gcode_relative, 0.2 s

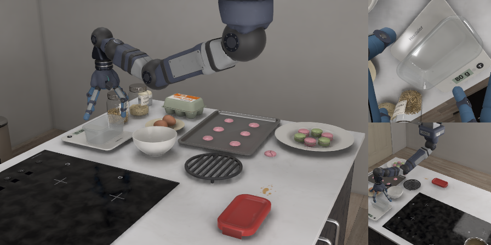R 96 559 120, 0 0 -100, -9 100 0, 116, tips 0 -66 147, 112 0 132, 0 66 147, -114 0 129. Base. Camera -1037 -507 651, 78 52 -35, 55 -84 -1

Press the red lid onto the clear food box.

G91 G1 X0.0 Y0.0 Z0.0 A0.0 B0.0 C0.0 S116.5
M100 (index) 1.4 0.0 -0.4
